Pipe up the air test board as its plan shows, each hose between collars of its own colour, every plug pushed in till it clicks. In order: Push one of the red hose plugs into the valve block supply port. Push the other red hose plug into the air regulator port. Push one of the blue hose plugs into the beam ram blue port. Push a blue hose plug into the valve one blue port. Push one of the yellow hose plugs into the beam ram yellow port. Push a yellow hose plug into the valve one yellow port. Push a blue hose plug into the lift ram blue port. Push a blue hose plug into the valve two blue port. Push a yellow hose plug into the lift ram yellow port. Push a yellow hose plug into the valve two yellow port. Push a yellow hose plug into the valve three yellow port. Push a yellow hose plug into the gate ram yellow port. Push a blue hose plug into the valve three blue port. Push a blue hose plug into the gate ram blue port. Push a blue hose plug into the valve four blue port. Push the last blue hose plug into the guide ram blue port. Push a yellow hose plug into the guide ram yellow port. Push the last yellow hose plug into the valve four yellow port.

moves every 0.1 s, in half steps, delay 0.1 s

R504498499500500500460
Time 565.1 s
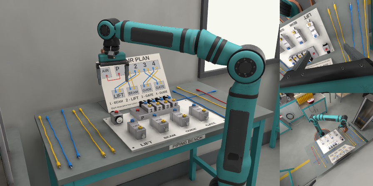C520 R470594535500600500405500469110

R513498502500500500460
R528498508500500500460
R559504519502504499460
R597516534504508499474
R630530545506520494500
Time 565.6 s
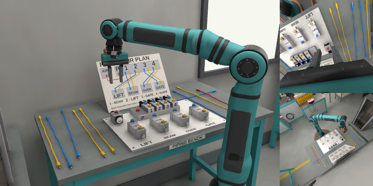C520 R474594536500600500405500470029

R654538554510532491500
R661544558514550483500
R663548557515566481500
R656548555516578478500
R649546553517586476500
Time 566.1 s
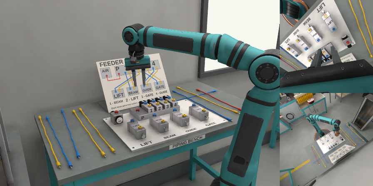C520 R501602546508600505400508496029

R647546552519588475500
R647546552519590473500
R651550553521588472500
R658552555520588471500
R663556557521586468500
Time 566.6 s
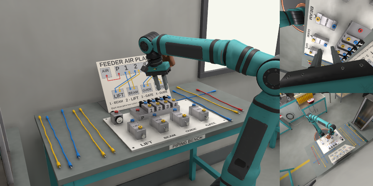C520 R529611556526596506416520551029

R664558559520586464500
R663560557519586462500
R662562555517586461500
R662560553516586459500
R662554553514584458500
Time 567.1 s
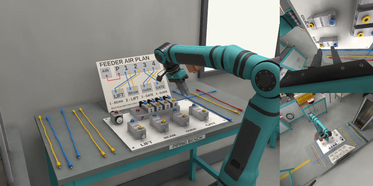C520 R561624568549587493467526591029

R654544550512584458500
R645530546509586462500
R637522542507588464500
R631514542506588465500
R635512543502586461500
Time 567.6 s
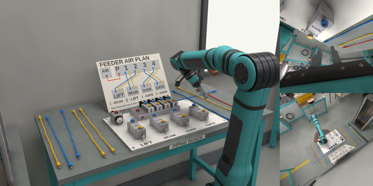C520 R586630576557577470520522595029

R640512546501582458500
R650514549503572455500
R659516552503558455500
R664522553504542461500
R664526555502526468500
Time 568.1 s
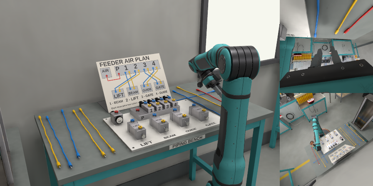C520 R612633585554563444566509575029

R642532545503514478500
R608534535
R567528521
hold
hold
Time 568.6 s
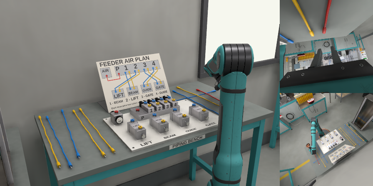C520 R635639592556558440573501568029

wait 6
R499496496
hold
hold
hold
hold
R499508498
R497524499
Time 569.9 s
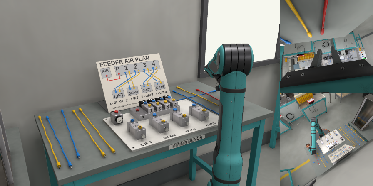C520 R636640592556557441573500569029

R497548499
R497568499
R499572498
R499564498
R499546496
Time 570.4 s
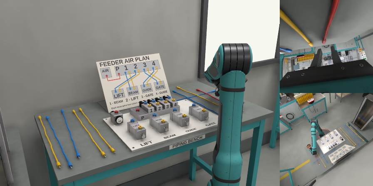C520 R636649592556557440573500569029

R499530496
R497516497
hold
hold
R499500498
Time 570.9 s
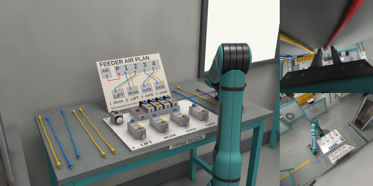C520 R636655592556557440573500569029

R499498498500500500471
hold
hold
R499498498
R499492498
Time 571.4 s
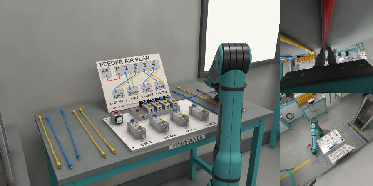C520 R636655592556557440573500569012

R499480498
R499456498
R499432498
R499416498
R499414498
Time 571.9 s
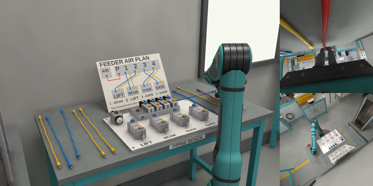C520 R636647592556558441573500569012

R499430496
R499454498
hold
hold
hold
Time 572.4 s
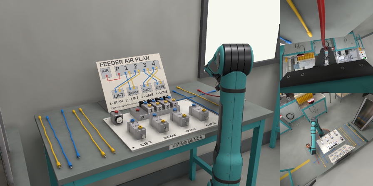C520 R636639592556557440573500569012

hold
R496480493
R493456485
R482414470505500503500
R473378454510500505500
R462352441518498509500
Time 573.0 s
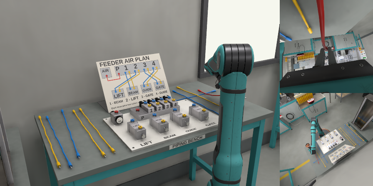C520 R635634591556558441573500569012

R456342434527498512500
R449342432541494516500
R445344432556490518500
R438350431569486520500
R434354433582482520500
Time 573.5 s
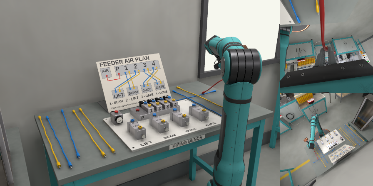C520 R626604579552574458571490570011

R429360435589480522500
R423364436591478523500
R413368437590474526500
R402370437586468527500
R386376438579462530500
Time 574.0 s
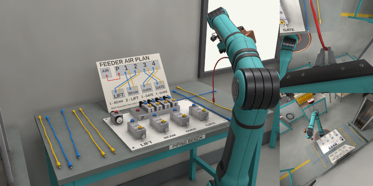C520 R614581569544590505565464567011

R369384437569454533500
R352398442557446534500
R337416449545438536500
R323442458535434537500
R313462465524430536500
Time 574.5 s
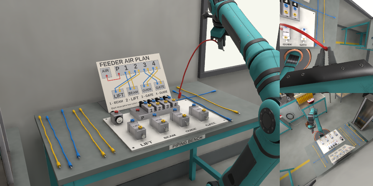C520 R587558556514582556554446565011

R304486472516430537500
R298504480507430536500
R297522487498436534500
R296538493491440532500
R300552499483448526500
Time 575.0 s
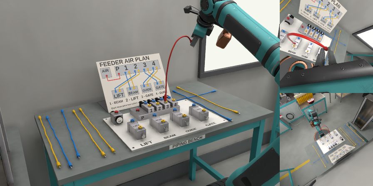C520 R551557552472575560535450579011

R306564503475456521500
R314574509465466515500
R320586515459474509500
R328596521456486506500
R338606526455496504500
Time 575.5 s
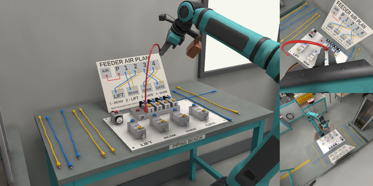C520 R520567553452578540520465592011

R353618534458506505500
R369630544463512508500
R400646555472514511500
R430658564479514513500
R474662571487512512500
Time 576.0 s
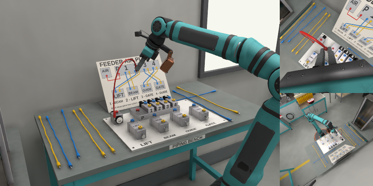C520 R492591561448583520523492597011

R510658572490510509500
R533634563
R536604547
R527566527500502500500
R517536514
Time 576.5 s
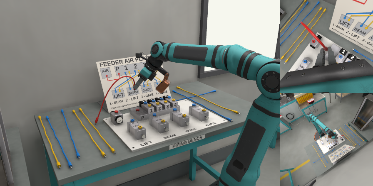C520 R493616572444581518528498596011

hold
hold
hold
hold
hold
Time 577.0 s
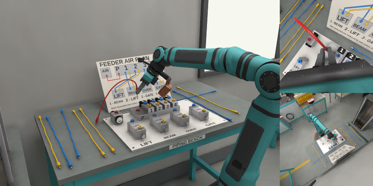C520 R494619574445581518528498596011

hold
hold
R503498497
hold
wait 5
R502518499
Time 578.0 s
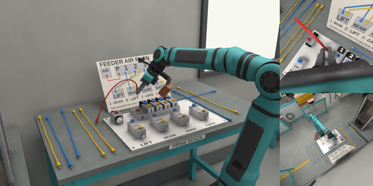C520 R495620574445581518528498596011

R500540500
R500564500
R500578500
R501574497
R501564497
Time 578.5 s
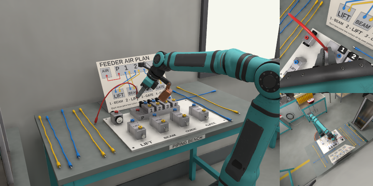C520 R495627574445581518528498596011

R501546497
R501534497
R501524497
R501522497
R501520497
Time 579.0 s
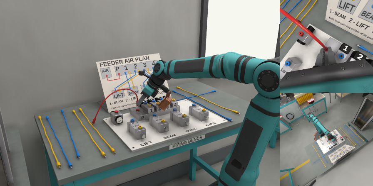C520 R495637574445581518528498596011

R500524500499500498500
R500526500499500496500
R500530500
R500526500
hold
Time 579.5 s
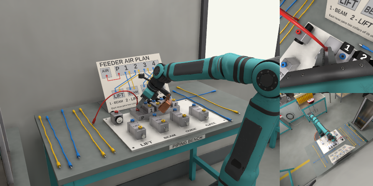C520 R494640574445581518528498596011

hold
R500512500499500496500
hold
hold
R501504497499500498500
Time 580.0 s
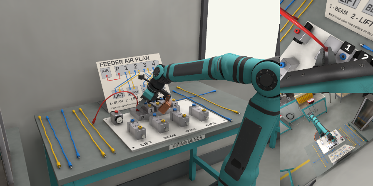C520 R494642574445582518528498596011

R501500497500500500514
hold
R501496497
hold
R503492497
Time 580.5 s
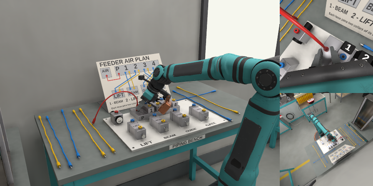C520 R494642574445582517528498596025

R509482495
R518462492
R525428488502496499500
R524398484505490496500
R503388482516472491500
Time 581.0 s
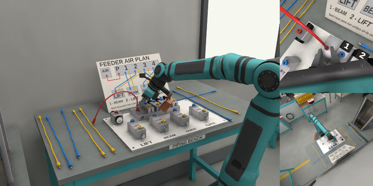C520 R496638573445582517528498596025

R478394484526454483500
R458416488538436480500
R449436491542428480500
R449450491545424484500
R447458492543422484500
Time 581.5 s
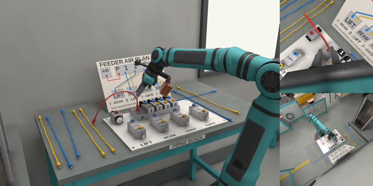C520 R493620571448584516499481598025

R447464492541420485500
R444468490541420483500
R444470490538418482500
R442474489535418478500
R440476490533418477500
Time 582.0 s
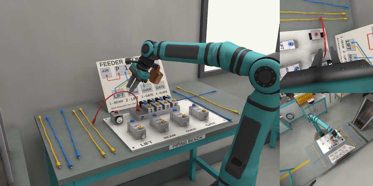C520 R483614569451586513449460576025

R438480490530418476500
R438484488528418474500
R435490487526418475500
R436498485523416474500
R436506485523416474500
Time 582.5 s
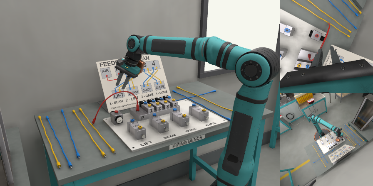C520 R470610568461592506411461525025

R440514481519416473500
R442520483517416474500
R445526480514414470500
R448530481512414471500
R450532480507414468500
